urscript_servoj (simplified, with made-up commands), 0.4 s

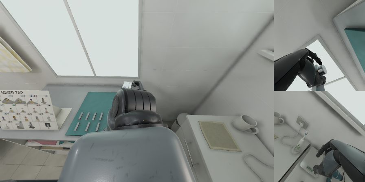R joints 49 60 -49 127 42 -89 74, 559 -137 291, 0 0 -100, 100 -9 0, 15, tips 17 25 123, 25 68 125, 6 44 75, -13 40 66. L joints -28 3 36 94 -80 -78 25, 54 661 152, -92 39 0, -38 -91 -18, 23, tips 17 -19 124, 26 -73 125, 6 -44 75, -13 -40 67. Torso joints 727. Base. Head 85 46. Camera 58 80 683, 6 69 -72, 100 -9 0
right: servoj([0.8627, 1.0462, -0.8474, 2.2145, 0.7362, -1.5587, 1.2880])
right: rq_move(216)
right: set_thumb([0.017, 0.025, 0.123])
right: set_index([0.025, 0.068, 0.125])
right: set_middle([0.006, 0.044, 0.075])
right: set_ring([-0.013, 0.040, 0.066])
left: servoj([-0.4803, 0.0592, 0.6197, 1.6352, -1.3999, -1.3595, 0.4326])
left: rq_move(195)
left: set_thumb([0.017, -0.019, 0.124])
left: set_index([0.026, -0.073, 0.125])
left: set_middle([0.006, -0.044, 0.075])
left: set_ring([-0.013, -0.040, 0.067])
set_torso([0.727])
set_base([0.000, 0.000, 0.0000])
set_head([1.4821, 0.8024])

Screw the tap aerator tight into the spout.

right: servoj([0.8643, 1.0452, -0.8475, 2.2126, 0.7373, -1.5593, 1.2871])
right: set_index([0.026, 0.068, 0.125])
right: set_ring([-0.013, 0.041, 0.066])
left: servoj([-0.4840, 0.0701, 0.6108, 1.6330, -1.3902, -1.3715, 0.4326])
left: rq_move(215)
left: set_thumb([0.017, -0.025, 0.124])
left: set_index([0.025, -0.068, 0.125])
left: set_ring([-0.013, -0.040, 0.066])
set_base([0.000, 0.000, 0.0003])
